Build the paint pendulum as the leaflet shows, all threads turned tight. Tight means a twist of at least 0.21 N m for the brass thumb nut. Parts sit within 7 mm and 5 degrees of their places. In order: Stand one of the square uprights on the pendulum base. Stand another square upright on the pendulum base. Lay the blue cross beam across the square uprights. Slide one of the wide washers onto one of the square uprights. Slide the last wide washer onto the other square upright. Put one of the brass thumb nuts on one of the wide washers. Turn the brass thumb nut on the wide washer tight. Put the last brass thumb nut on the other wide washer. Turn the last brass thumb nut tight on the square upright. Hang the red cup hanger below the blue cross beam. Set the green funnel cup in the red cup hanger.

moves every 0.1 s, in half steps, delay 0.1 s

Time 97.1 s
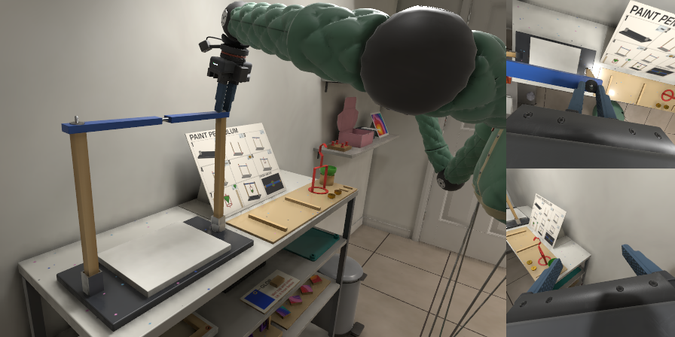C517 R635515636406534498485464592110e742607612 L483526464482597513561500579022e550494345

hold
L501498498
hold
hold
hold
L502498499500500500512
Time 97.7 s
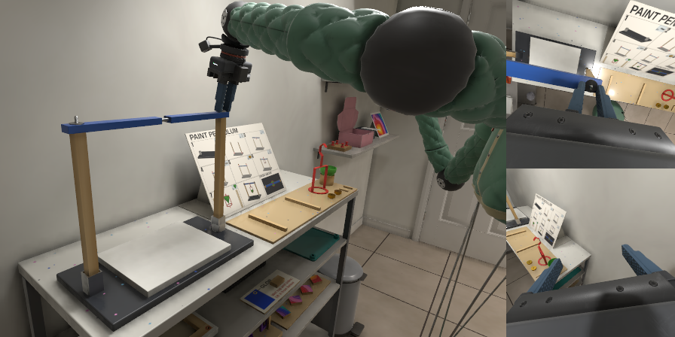C517 R635515637406534498485464592110e742607612 L483525464482598513561500579022e550494345

hold
hold
hold
L501496498
L501486496
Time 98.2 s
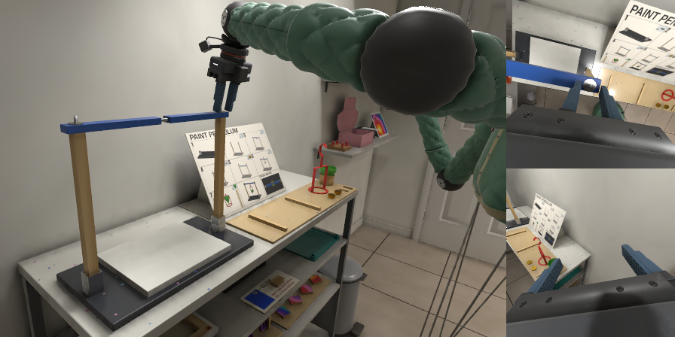C517 R635515637406534498485464592110e742607612 L483525464482598513561500579034e550494346

L502470499
L507446504
L514426510501500502500
L533448535503500505500
L557496563503500509503e485496531
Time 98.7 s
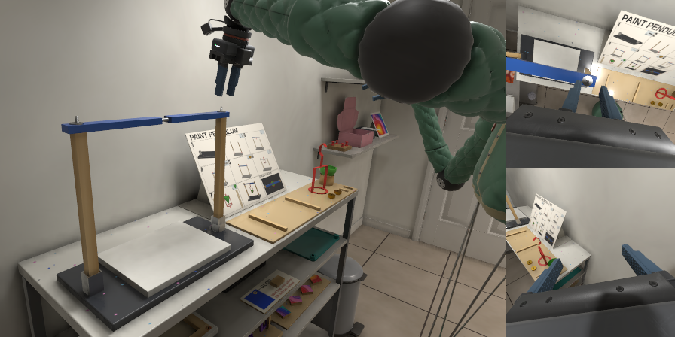C517 R635515636406534498485464592110e742607612 L486513467481597514561500579034e549490348

L568526579505500512500e485498531
L568532579507500512500
L568532579507500511500
L569532577507500511500
L569534577506500508500
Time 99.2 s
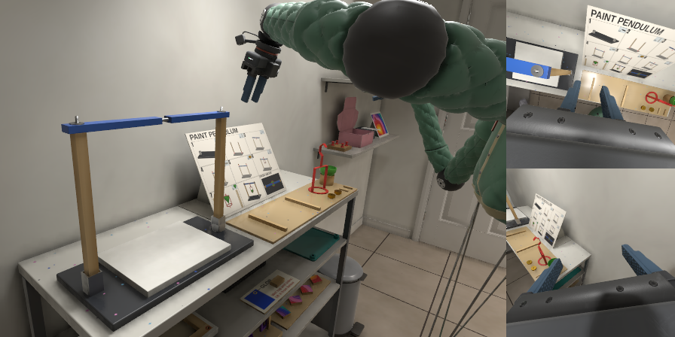C517 R635515637406534498485464592110e742607612 L501521487471594519560503580037e546490354

L569534577507500506500e476508553
L571532577507500506503e475504562
L570532575507500504500e476506566
L570536575508502502500
L569538570508502502500
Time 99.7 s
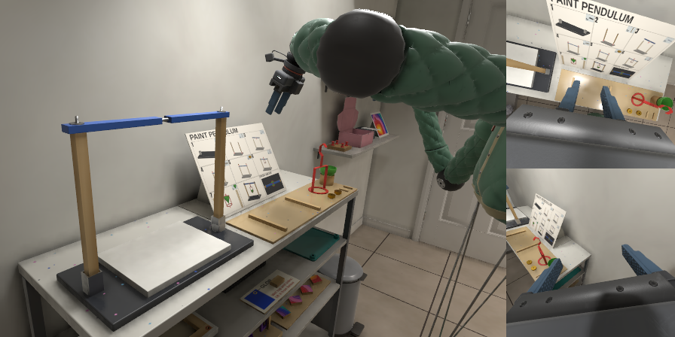C517 R635516637406534498485464592110e742607612 L520531508466591524560502580040e540491368

L574542568506502500500
L574548561505500497500
L576558554502500494500e481524570
L575564543500500492500e485526564
L575570535497502491500e487532565
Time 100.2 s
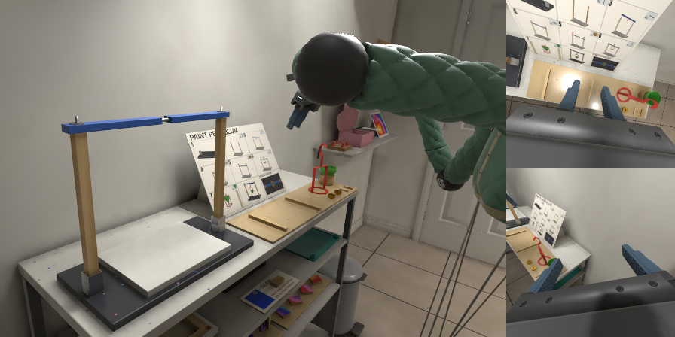C517 R635515637406534498485464592110e742606612 L540545526468591527561498579040e535496385

L576574533493502488503e488536569
L576572531491500487500
L576574531490500485500
L575574528486500483500
L577574529484500483500
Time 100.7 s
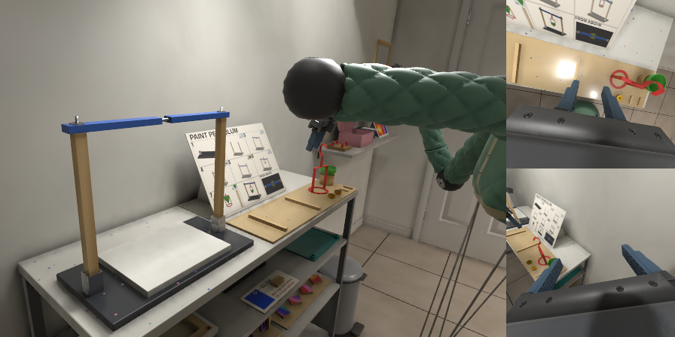C517 R635515637406534498485464592110e742606613 L562568536481596518561497580043e532507407

L579574530484502483500e501540588
L577574527482502482500
L572574525484500483500
L564576523486500485500
L547574516489500488500
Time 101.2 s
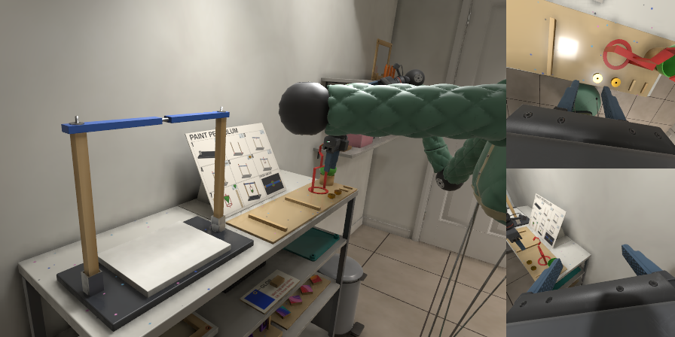C517 R635515637406534498485464592110e742607613 L580587544495600505561499580043e533516424

L533566510494500492500
L518552503
L507536498
L501518498500500500500
L501508498
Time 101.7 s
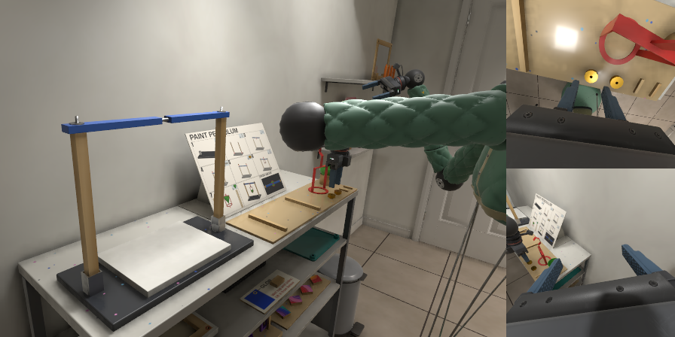C517 R635515637406534498485464592110e742607613 L586602546500600500561500579043e535528432

hold
hold
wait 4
L499498496
hold
hold
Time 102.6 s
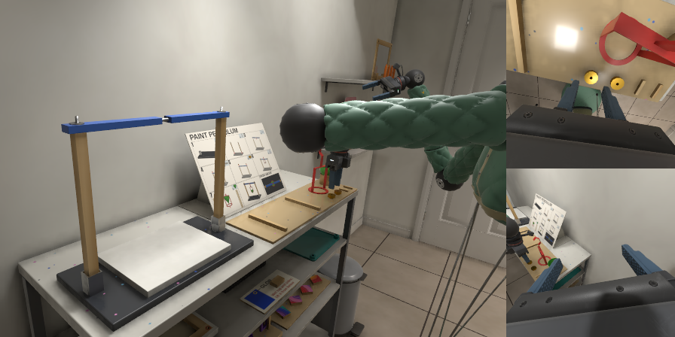C517 R635515637406534498485464592110e742607613 L586602546500600500561500579043e535528432

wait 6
L500506500
L498516501
L498532501
L496540501e505518510
L498536499e505516510
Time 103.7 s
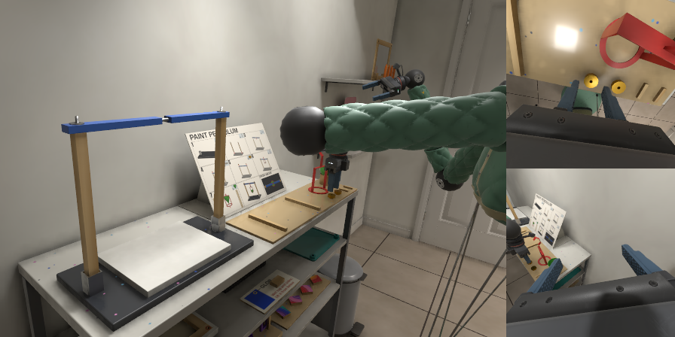C517 R635515637406534498485464592110e742607613 L585606547500600500561500579043e535530432

L501522498e504514507
L503514497e504516507
hold
L501498498
L501498498500500500473
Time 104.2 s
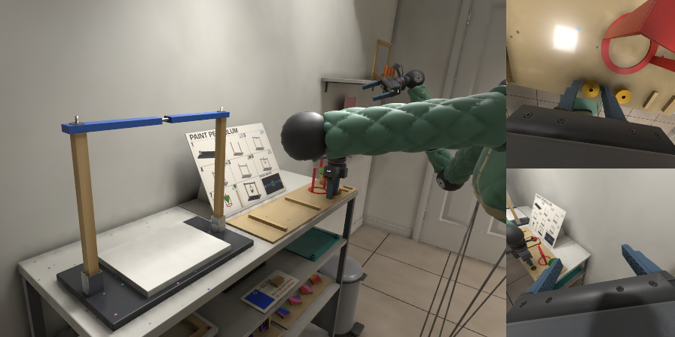C517 R635515637406534498485464592110e742606613 L585613547500600500561500579043e536533433

hold
hold
hold
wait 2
L501482498
L499464496
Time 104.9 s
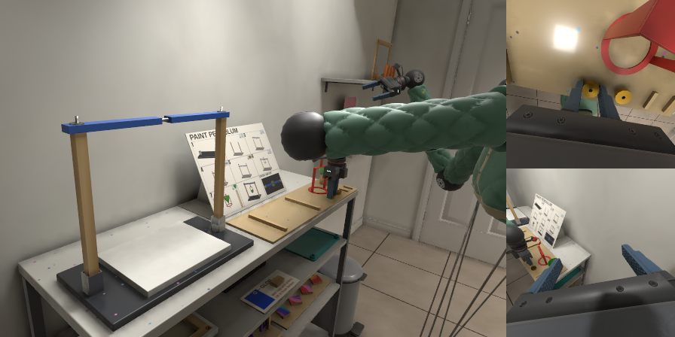C517 R635515637406534498485464592110e742606613 L584613547500600500561500579029e536533433

L486438483503496503500
L472420467506490508500
L454422445507486511500
L441436432509482513500
L432446426512480514500e493468404
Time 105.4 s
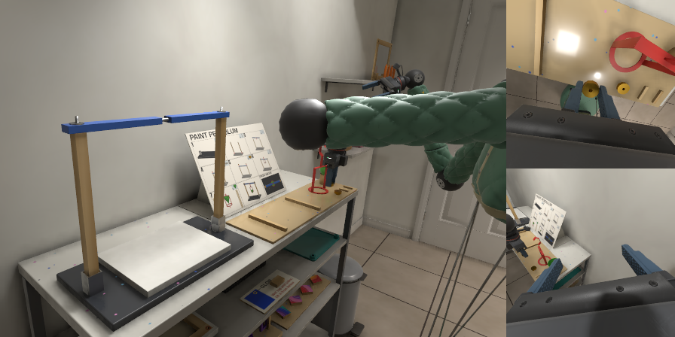C517 R635515637406534498485464592110e742606613 L579598540495600503556500583029e533524423

L432448426512480514500e497468403
L434448426513480512500e502472401
L432446426513478512500e507476398
L433448424513480512500e512476397
L433446424513480512500
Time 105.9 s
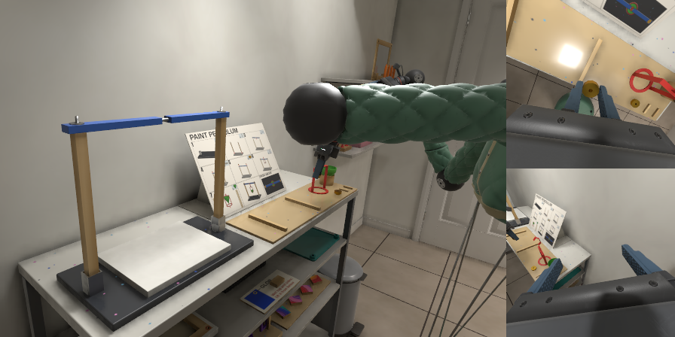C517 R635515637406534498485464592110e742606613 L558582519480597514537494593029e534514388

L431446423512480510500
L431444423510480509500
L433448422510480509500e527482408
L435448422508480507500e530482413
L433446422509480505500e533482416
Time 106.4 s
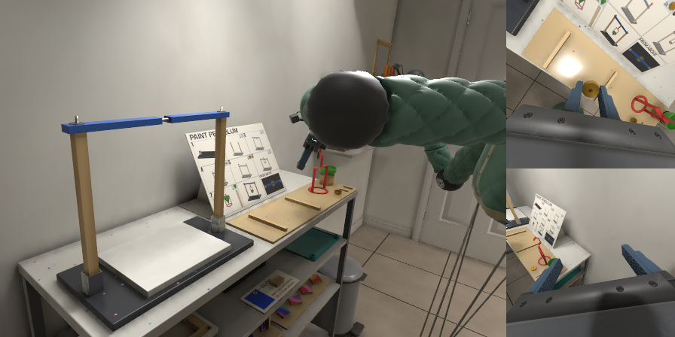C517 R635515637406534498485464592110e742607613 L542570501470593519522488597029e539510366

L433448422507478504500e533484422
L434444420505478504500
L436448421503480503500
L435448422503480503500
L435450422503480503500e532486449
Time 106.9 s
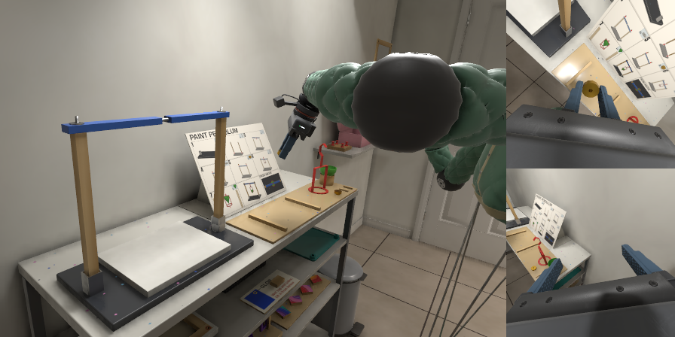C517 R635515637406534498485464592110e742607612 L524556480463591518504482598029e550505344

L436448421503480503500
L436446421502480501500
L437448423502480501500
L437448423501480502500
L436448421503480503500e523492473
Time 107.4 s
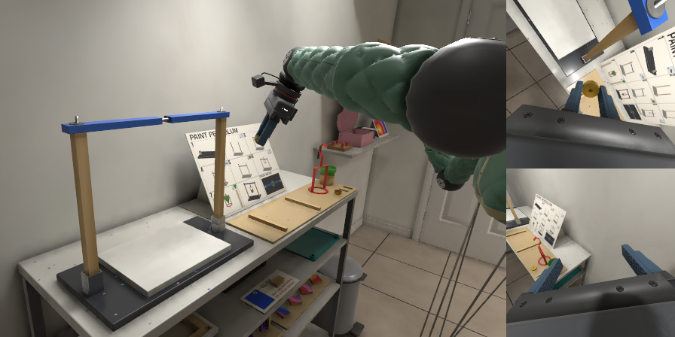C517 R635515636406534498485464592110e742607613 L504541457458590512484479597029e561503328

L436448421504480501500e523488473
L435448422502480501500e516490480
L433448424502478499500e509492490
L430454427503478497500e503494497
L429456429503480497500e499492502
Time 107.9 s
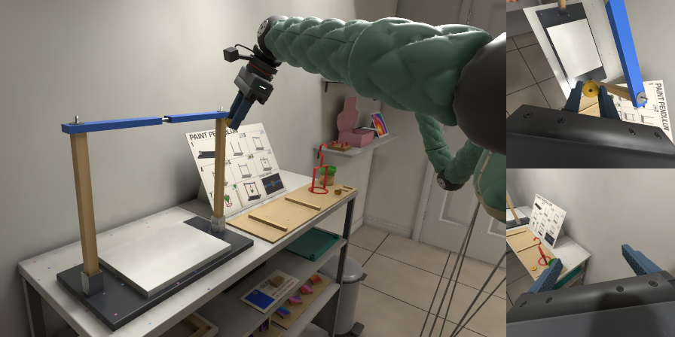C517 R635515636406534498485464592110e742607612 L488529438457590507468477592029e566500322

L427456428504480495500
L427458430505480491500
L426460434503480488500
L423464436504480487500
L420468439503480482500
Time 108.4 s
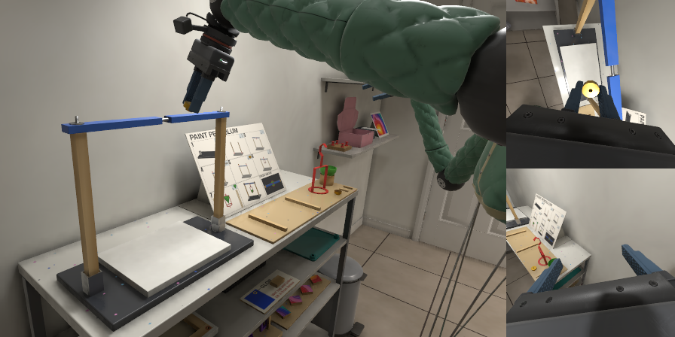C517 R635515636406534498485464592110e742607612 L467519419463593503449477583029e565498322

L419470443502480480500e458480556
L418472446502480478500e450472571
L417474448503480476500e446470582
L419476449501480475500
L419476449499480477500
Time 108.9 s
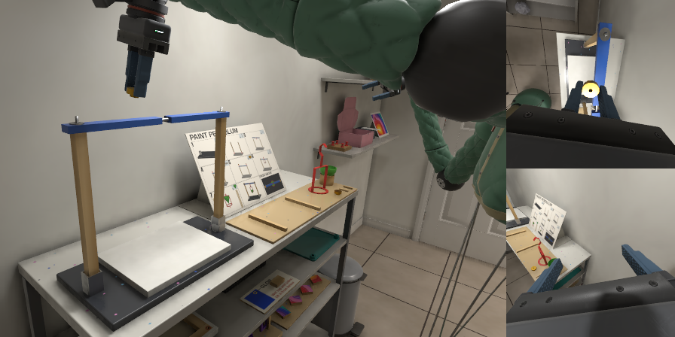C517 R635515636406534498485464592110e742607613 L444513403483599502431487571029e556493336

L433492459497482480500
L451510469498486485500
L476518482498494493500
L492518493499498498500
L502510499
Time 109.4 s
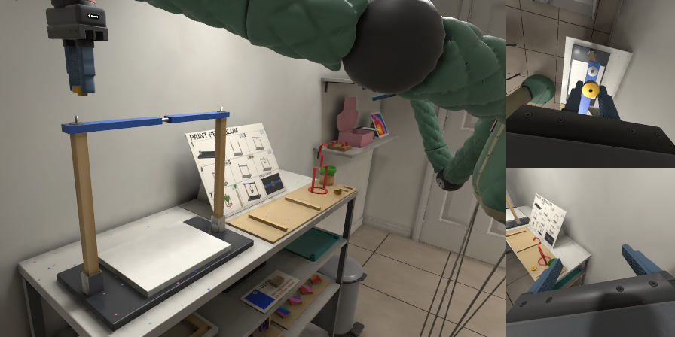C517 R635515636406534498485464592110e742607613 L428513393500600500421500561029e546489355

L504504501
hold
hold
hold
hold
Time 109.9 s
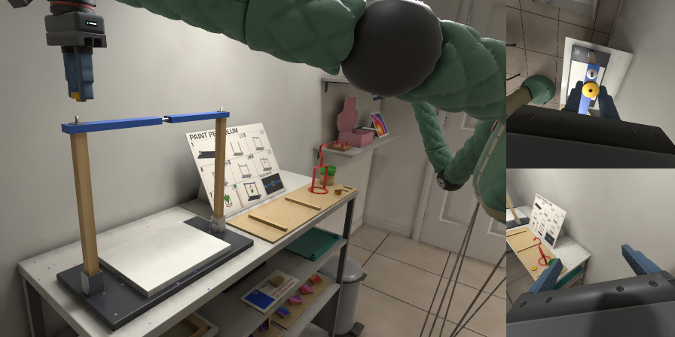C517 R635515636406534498485464592110e742607613 L427515393500600500421500561029e545490355

hold
hold
L506494500
L508494502
hold
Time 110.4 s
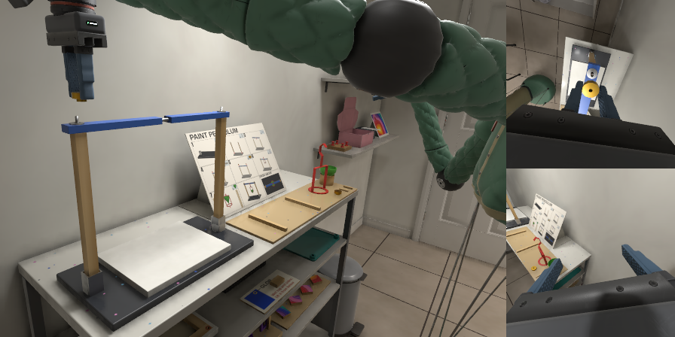C517 R635515636406534498485464592110e742607613 L428515393500600500421500561029e546490355

L506496502
hold
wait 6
L501498498
L497504495
L495512490
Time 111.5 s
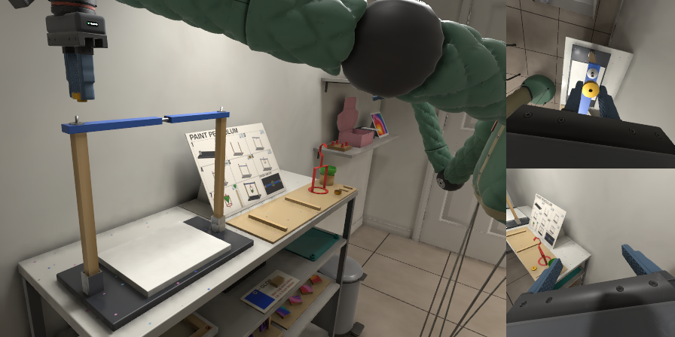C517 R635515636406534498485464592110e742607613 L428515393500600500421500561029e546490355

L493518488
L496516493
L501512498
L502504499
L504500499
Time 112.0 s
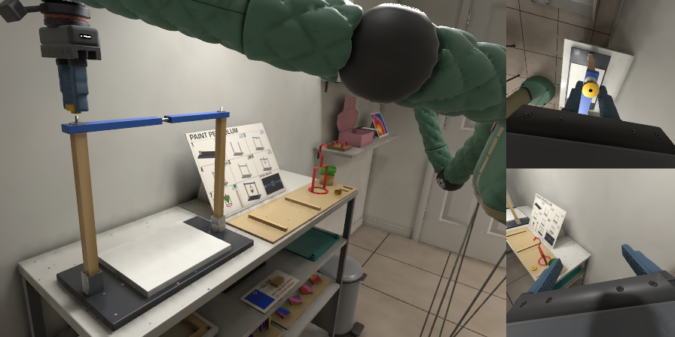C517 R635515636406534498485464592110e742607613 L426520391500600500421500561029e545492355

hold
hold
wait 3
L503494503
hold
hold
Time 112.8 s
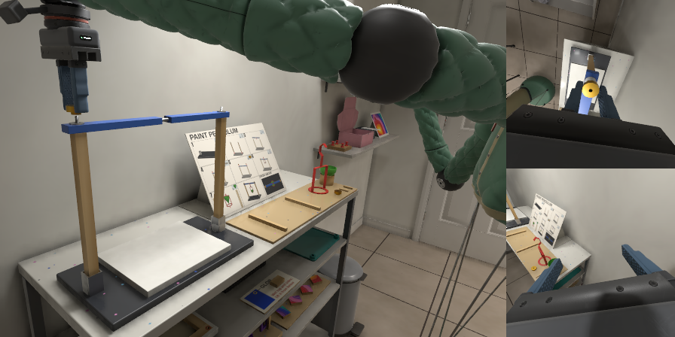C517 R635515636406534498485464592110e742607613 L426520391500600500421500561029e545492355

hold
L504496499
L505496497
L505498497
L504502499
L504506501
L504508501
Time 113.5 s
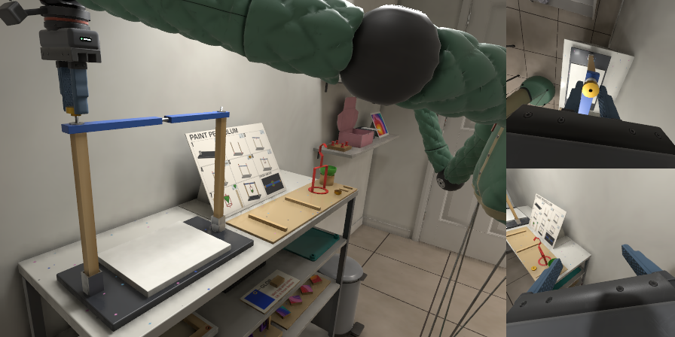C517 R635515636406534498485464592110e742607613 L426522391500600500421500561029e545492355

L504508501
L504508501
L504504501
L504496501
hold
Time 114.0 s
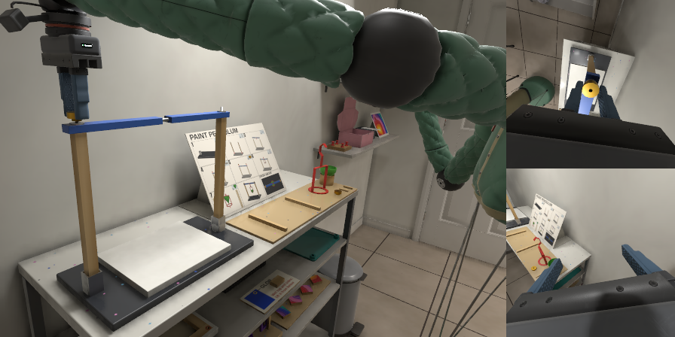C517 R635515636406534498485464592110e742607613 L426523391500600500421500561029e545493354

hold
hold
hold
hold
L504496499500542500500
L504496501500584500500
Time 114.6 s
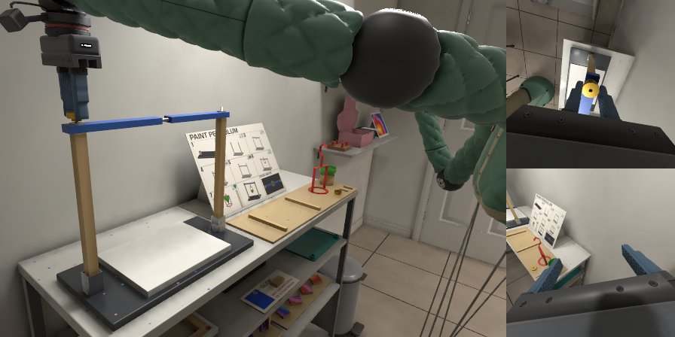C517 R635515636406534498485464592110e742607613 L426523391500600500428500569029e545493355

L504496501500600500500
L504496501500600500500
L504496501500600500500
L504496501500602500500
L504496501500602500500
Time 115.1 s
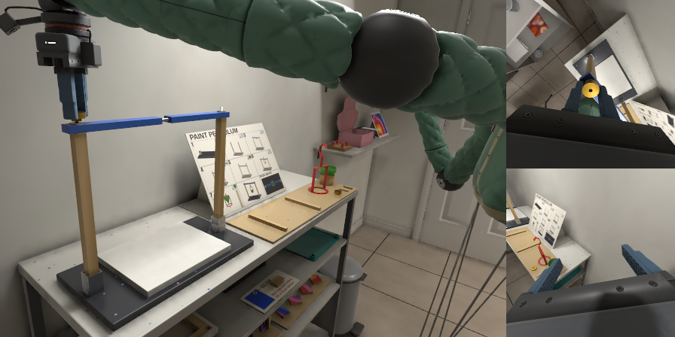C517 R635515636406534498485464592110e742607613 L426523391500600500504500600029e545493355

L504496499502602501500
L504496499502602501500
L504496501500604500500
L504496501500602500500
L504496501500600500500e492494521
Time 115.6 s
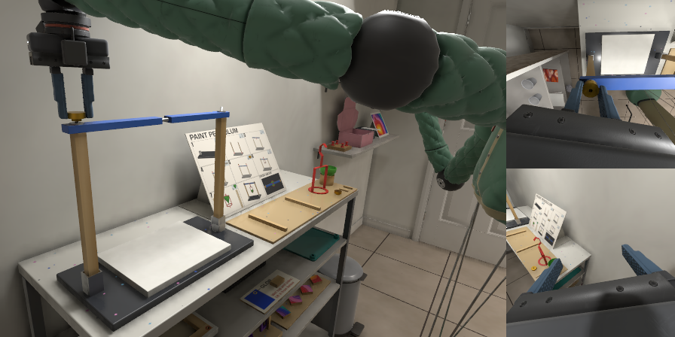C517 R635515636406534498485464592110e742607613 L426523391500600500584500554029e545494355

L504496501502600501500
L504496501500602500500
L504496501500600500500
L504496501500602500500
L504496501500602500500
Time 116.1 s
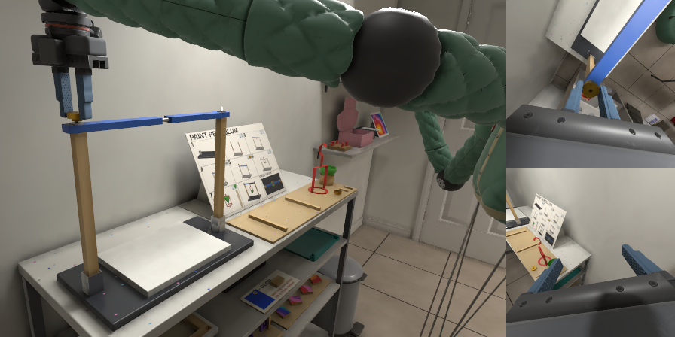C517 R635515636406534498485464592110e742607612 L426523391500600500593500464029e545493354

L504496501500600500500
L504496501500602500500
L504496499500602500500
L504496499500600500500
L504496501500594500500
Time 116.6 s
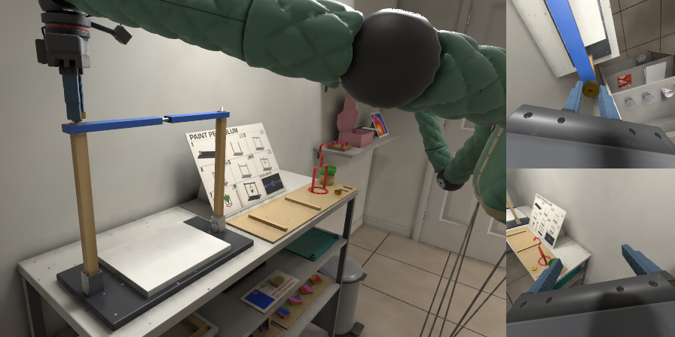C517 R635515636406534498485464592110e742607612 L426523391500600500525500403029e545493354

L504496501500558500500
hold
L504496501500504500500
hold
hold
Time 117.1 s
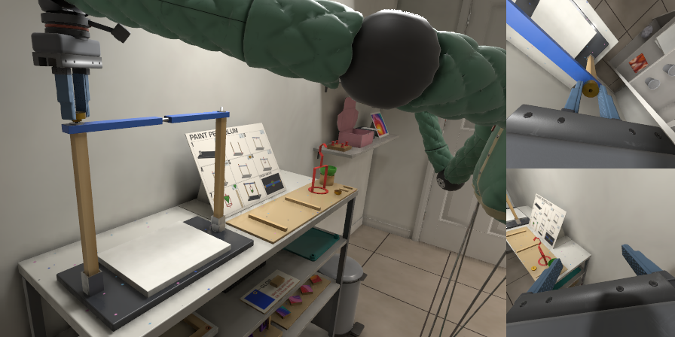C517 R635515636406534498485464592110e742607612 L426523391500600500490500401029e545493354

L504496501500500500510
L504496499500500500509
hold
hold
L504496501500492500500
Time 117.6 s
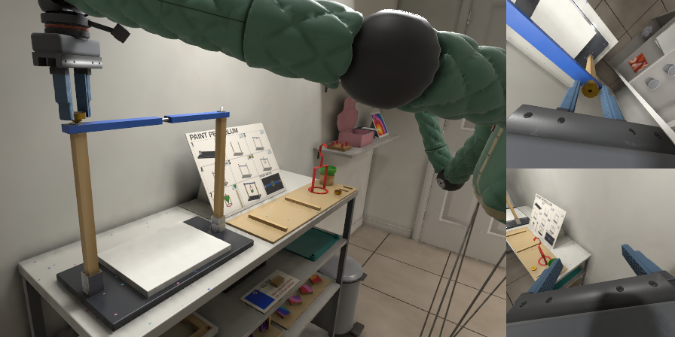C517 R635515636406534498485464592110e742607612 L426523391500600500490500401038e545493354

L504496501500456500500
L504496501500418500500e491494522
L504496501500400500500
L506494502500394500500
L506496502500394500500
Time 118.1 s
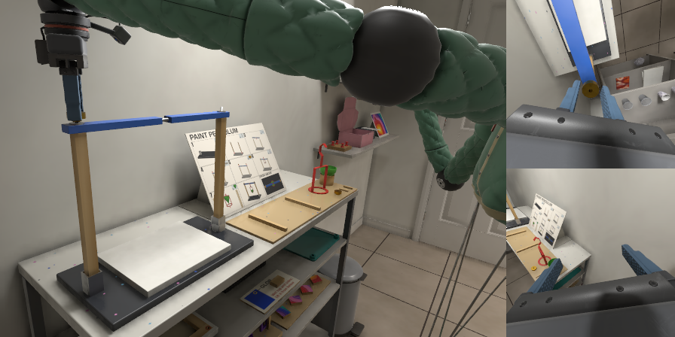C517 R635515636406534498485464592110e742607613 L426523391501600500556500417038e545493355

L504496501499394502500
L502496501499394502500
L504496501500396500500
L504498499500392500500
L504496499500394500500
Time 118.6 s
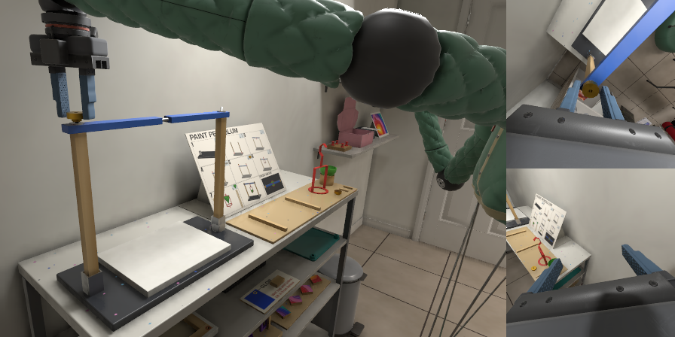C517 R635515636406534498485464592110e742607613 L426523391500600500600500492038e545493355

L504496501500396500500
L504496501500396500500
L504496501500396500500e491494522
L504496501500394500500
L504494501499394502500
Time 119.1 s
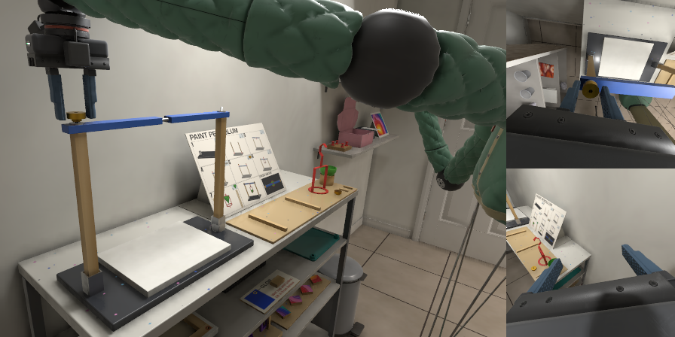C517 R635515636406534498485464592110e742607613 L426524391501600500562500579038e545493355

L504494501499396502500
L504496499500396500500
L504496499500394500500
L504496501500396500500
L504496501500396500500
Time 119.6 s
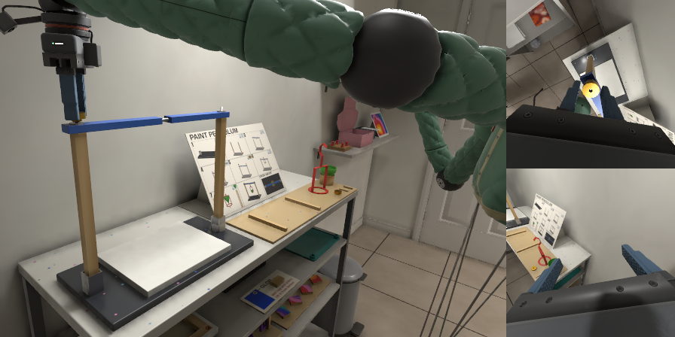C517 R635515636406534498485464592110e742607613 L426523391500600500468500595038e545493354

L504498501500396500500
L504496501500394500500
L504496501500394500500
L504496499500394500500
L504496499500394500500
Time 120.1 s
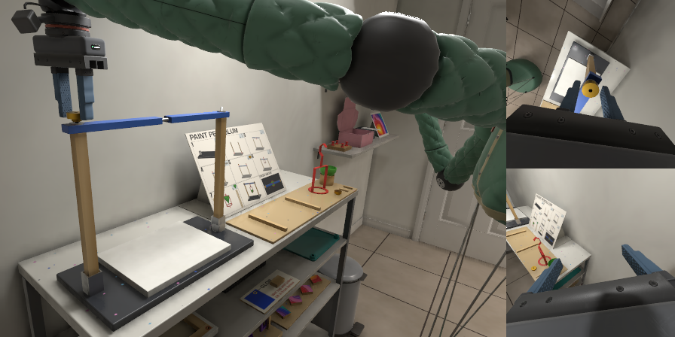C517 R635515636406534498485464592110e742607613 L426524391500600500402500517038e545494354

L504496501500392500500e492496521
L504496501500394500500
L504494501500402500500
L504496501500440500500
L504496501500478500500
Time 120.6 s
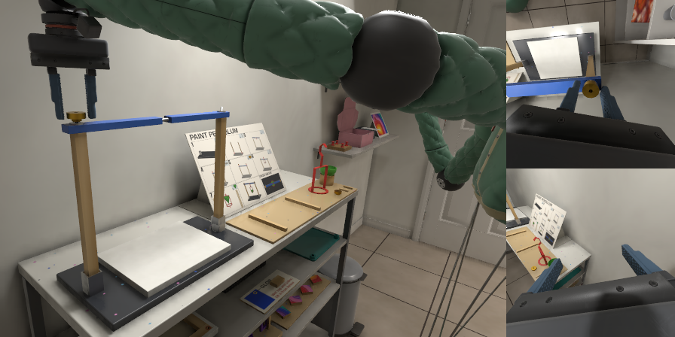C517 R635515636406534498485464592110e742607612 L426524391500600500423500437038e545494354

hold
L504496499500500500478
hold
hold
hold
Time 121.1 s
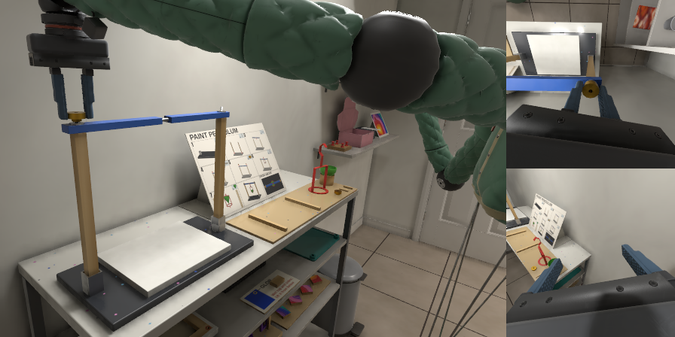C517 R635515636406534498485464592110e742607612 L426524391500600500424500435029e545494354

L504494501500508500500
L504496501500544500500
L504496501500584500500
L504496501500602500500
L504496501500604500500
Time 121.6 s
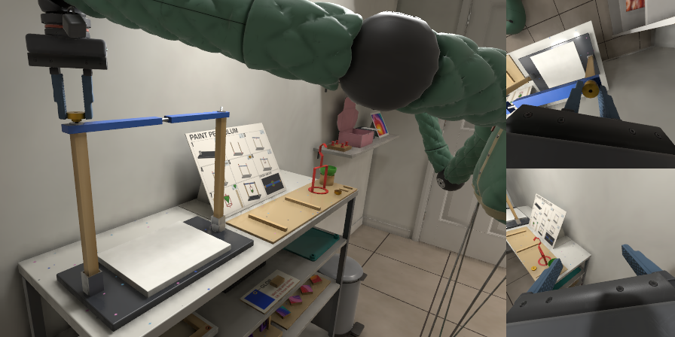C517 R635515636406534498485464592110e742607612 L426524391500600500404500471029e545494354

L504496501500608500500
L504496501500608500500
L504496501500604500500
L504496501500604500500
L504496501500606500500
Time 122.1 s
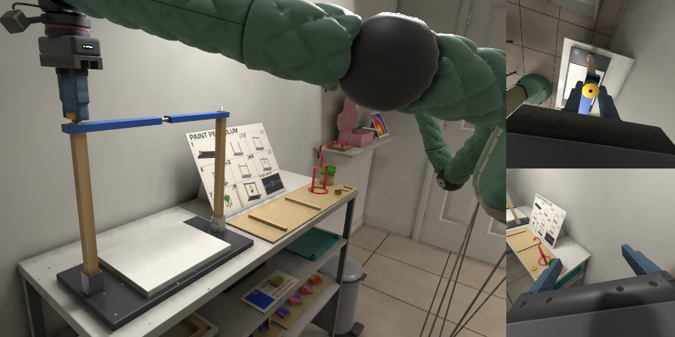C517 R635515636406534498485464592110e742607612 L426524391500600500423500564029e545494355

L504496501500606500500e494494521
L506496502500604500500
L504496499500604500500
L504496499500606500500
L504496501500602500500
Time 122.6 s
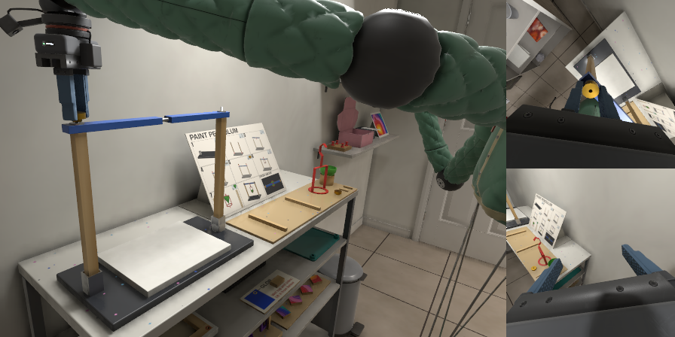C517 R635515636406534498485464592110e742607613 L426524391500600500511500599029e545493354

L504496501500576500500
L504496501500550500500
L504496501500538500500
L504496501500534500500
L504496499500534500500
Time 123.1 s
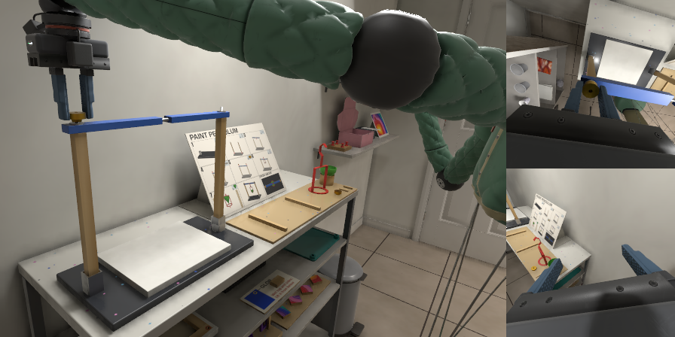C517 R635515636406534498485464592110e742607613 L426524391500600500564500577029e545493354

L504496499500540500500
L504496501500564500500
L504496501500590500500
L504496501500602500500
L504496501500598500500
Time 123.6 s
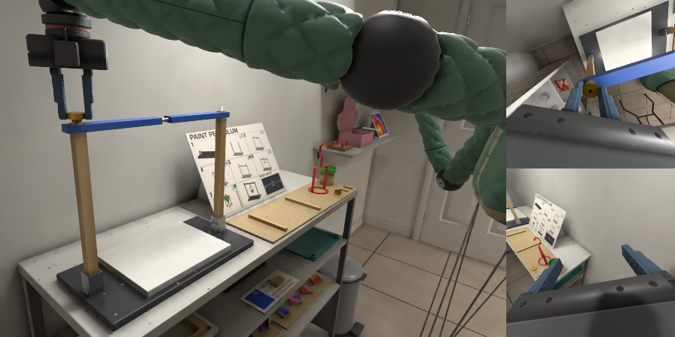C517 R635515636406534498485464592110e742607613 L426524391500600500596500527029e545494354

L504496501500576500500
L504496501500552500500
L504496499500538500500e492494521
L504496499500534500500
L504496501500534500500
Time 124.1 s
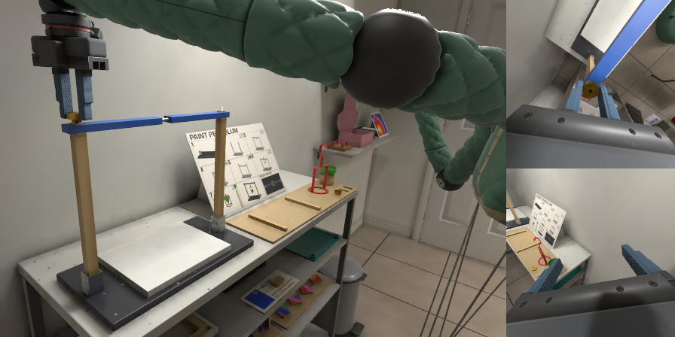C517 R635515636406534498485464592110e742607613 L426524391500600500595500470029e545493354

L504496501500540500500
L504496501500564500500
L504496501500590500500
L504496501500602500500
L504496501500604500500
